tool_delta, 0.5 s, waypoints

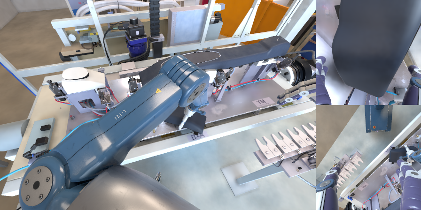R 426 294 218, 0 100 0, -87 0 49, 126, tips 0 -75 146, 12 74 147, -12 74 147. L 160 688 468, -11 94 31, -40 24 -88, 126, tips 0 94 132, 12 -96 133, -12 -95 133. Camera 748, -1 78 62, 100 1 0

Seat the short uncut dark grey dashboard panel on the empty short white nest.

R500500500500500500500 L502502518506494498500t500501499i500501501m500501501
